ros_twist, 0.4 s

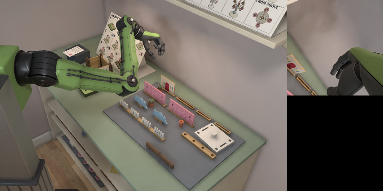R 457 -573 1125, -34 -41 -85, 67 -73 8, 28, tips 15 26 124, 24 68 125, 6 69 125, -10 40 66. Base. Camera -734 -521 1859, 77 1 -64, 2 -100 1

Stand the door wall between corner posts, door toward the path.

twist: {linear: {x: 0.064, y: -0.070, z: -0.081}, angular: {x: 0.12, y: -0.06, z: -0.03}}
gripper: {position: 0.028}
thumb: {thumb_x: 0.000, thumb_y: 0.000, thumb_z: 0.000}
index: {index_x: 0.000, index_y: 0.000, index_z: 0.000}
middle: {middle_x: 0.000, middle_y: 0.000, middle_z: 0.000}
ring: {ring_x: 0.000, ring_y: 0.000, ring_z: 0.000}
cmd_vel: {linear: {x: 0.000, y: 0.000}, angular: {z: 0.000}}
